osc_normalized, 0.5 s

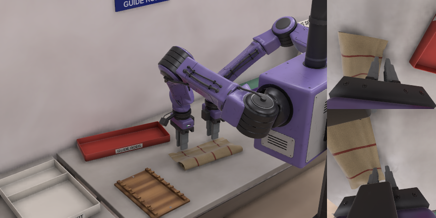R 483 -72 834, 1 0 -100, 96 -27 1, 22. L 517 67 833, 0 0 -100, 96 -27 0, 18. Base. Camera -582 1209 1815, 64 -61 -46, -70 -72 -2

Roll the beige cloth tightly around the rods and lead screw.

[-0.240, 0.091, 0.144, 0.000, 0.000, 0.000, 0.14, -0.230, 0.076, 0.139, 0.000, 0.000, 0.000, 0.15, 0.000, 0.000, 0.000]
